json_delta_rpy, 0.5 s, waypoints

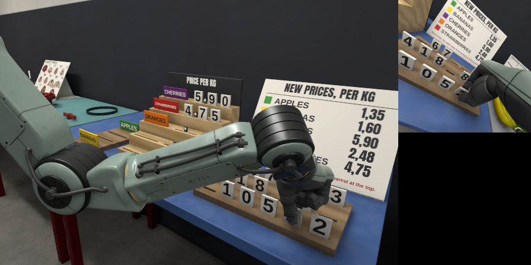R 621 -379 48, 15 3 -99, 97 19 15, 0, tips 19 45 149, 22 67 151, 8 53 90, -14 48 80. Base. Camera 189 -633 369, 56 77 -31, 81 -58 2

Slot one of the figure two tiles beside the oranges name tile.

{"arm": {"position": {"x": 0.5, "y": 3.5, "z": 59.0}, "thumb": {"thumb_x": 1.1, "thumb_y": 8.1, "thumb_z": -2.3}, "index": {"index_x": 1.1, "index_y": -7.1, "index_z": -2.3}, "middle": {"middle_x": 0.0, "middle_y": -0.1, "middle_z": -5.9}, "ring": {"ring_x": 0.0, "ring_y": 0.1, "ring_z": -5.9}}, "base": {"forward": -0.2, "left": 0.0, "turn_left": 0.0}}
